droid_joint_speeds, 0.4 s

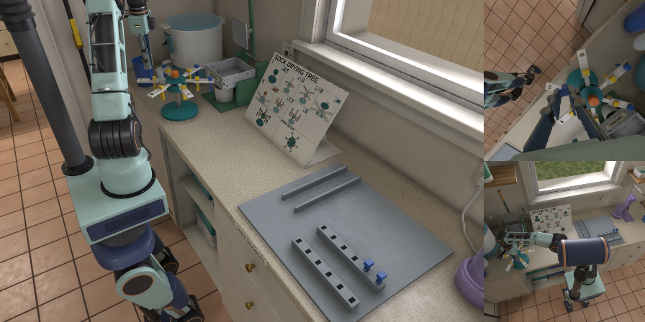R joints -67 31 -4 72 2 77 95, 275 508 266, 0 -1 -100, 52 85 0, 19. Torso joints 431. Base. Camera -50 -762 793, 39 67 -63, 86 -51 0

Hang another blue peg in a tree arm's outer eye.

[-0.13, 0.51, 0.03, -0.88, 0.00, 0.37, 0.19, 1.00, 0.000, 0.000, 0.000, 0.000]
